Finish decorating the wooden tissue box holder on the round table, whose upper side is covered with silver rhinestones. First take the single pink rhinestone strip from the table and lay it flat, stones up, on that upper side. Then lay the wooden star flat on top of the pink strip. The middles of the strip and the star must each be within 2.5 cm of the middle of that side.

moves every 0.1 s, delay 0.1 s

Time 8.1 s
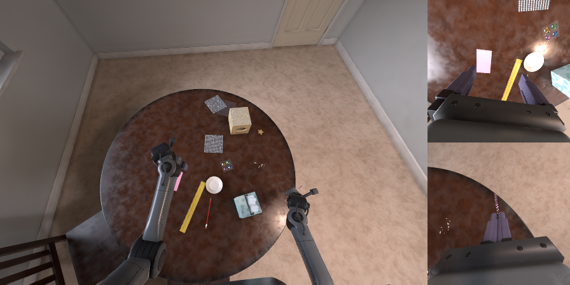C566 R613734277542585532561500420004e584647181 L449709305508600504595494471094e447653215

R498475502e505496494
R499487502e503498497
Re501500499
R500500500
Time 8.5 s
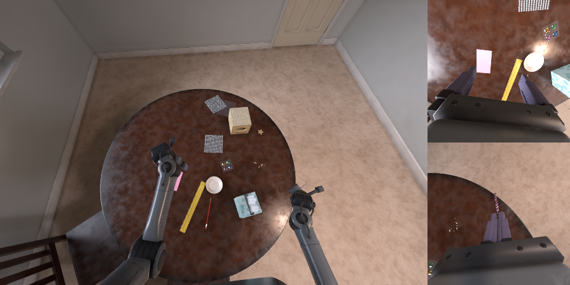C566 R613724278542585532561500420004e586645177 L449709305508600504595494471094e447652215

hold
hold
B505498505
B515496513
B526493523
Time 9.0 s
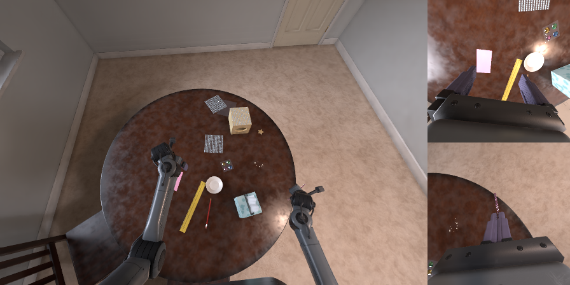C566 R612724277542585532561500420004e586645177 L449709305508600504595494471094e447652215

B536491532
B544490539
B552488545
B558487551
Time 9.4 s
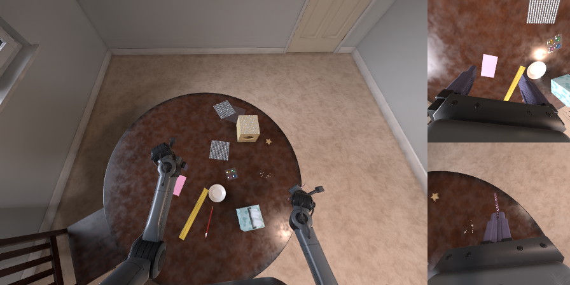C566 R613724277542585532560500420004e586645177 L449709305508600504595494471094e447652215

B562486554
B563486556
B564486556
B562487555
